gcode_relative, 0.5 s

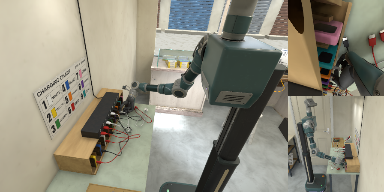R 531 -240 50, 46 88 -8, -11 -3 -99, 0, tips 16 39 105, 19 60 108, 6 45 63, -11 43 56, -22 42 51. Base. Camera 286 589 731, 8 -84 -54, -99 -12 3

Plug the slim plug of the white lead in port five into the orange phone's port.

G91 G1 X5.2 Y-3.2 Z0.7
M100 (thumb) -0.3 0.9 -0.2
